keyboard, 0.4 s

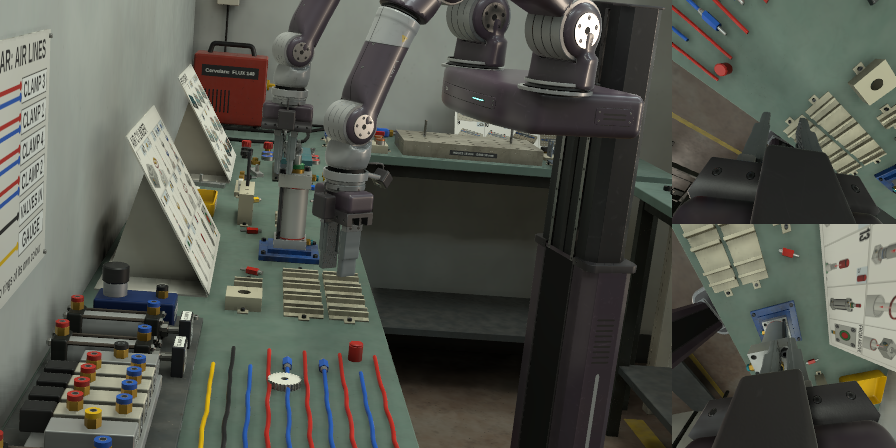R -70 359 2010, -1 100 0, -100 -1 1, 12. L 40 432 1596, 0 100 0, -57 0 82, 39. Base. Camera 543, 2 22 97, 100 -9 0

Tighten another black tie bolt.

R> a7 w4 e50 x12
